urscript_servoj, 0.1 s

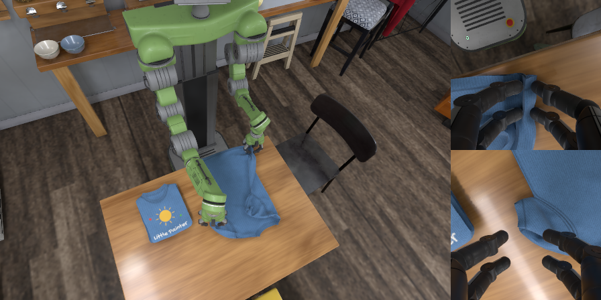R joints 0 20 48 42 55 -141 -10, 606 -200 91, 0 0 -100, 42 91 0, 40, tips 18 -28 147, 18 28 147, -18 28 147, -18 -28 147. L joints -9 -46 59 98 56 -143 -44, 326 159 13, 0 0 -100, 33 95 0, 8, tips 18 13 145, 18 -11 144, -18 -11 144, -18 13 145. Torso joints 638. Base. Camera 863 -344 1205, -43 27 -86, 44 90 6
servoj([0.0059, 0.3452, 0.8296, 0.7394, 0.9631, -2.4671, -0.1815]) # right
rq_move(175) # right
set_thumb([0.018, -0.028, 0.147]) # right
set_index([0.018, 0.028, 0.147]) # right
set_middle([-0.018, 0.028, 0.147]) # right
set_ring([-0.018, -0.028, 0.147]) # right
servoj([-0.1538, -0.8093, 1.0271, 1.7100, 0.9797, -2.4934, -0.7693]) # left
rq_move(239) # left
set_thumb([0.018, 0.013, 0.145]) # left
set_index([0.018, -0.011, 0.144]) # left
set_middle([-0.018, -0.011, 0.144]) # left
set_ring([-0.018, 0.013, 0.145]) # left
set_torso([0.638])
set_base([0.000, 0.000, 0.0000])

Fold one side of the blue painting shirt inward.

servoj([0.0057, 0.3469, 0.8299, 0.7376, 0.9637, -2.4681, -0.1806]) # right
servoj([-0.1546, -0.8049, 1.0152, 1.7082, 0.9726, -2.4836, -0.7755]) # left
rq_move(232) # left
set_thumb([0.018, 0.012, 0.146]) # left
set_index([0.018, -0.012, 0.145]) # left
set_middle([-0.018, -0.011, 0.145]) # left
set_ring([-0.018, 0.011, 0.145]) # left
set_base([0.000, 0.000, -0.0001])
